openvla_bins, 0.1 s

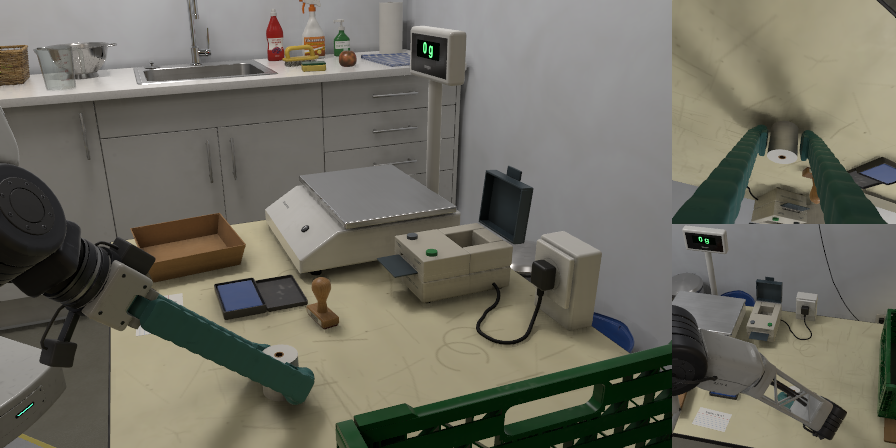R -82 195 828, 52 46 72, -70 -25 67, 57. Camera 521, -3 -93 -37

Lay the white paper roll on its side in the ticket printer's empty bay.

128 128 128 128 128 128 62
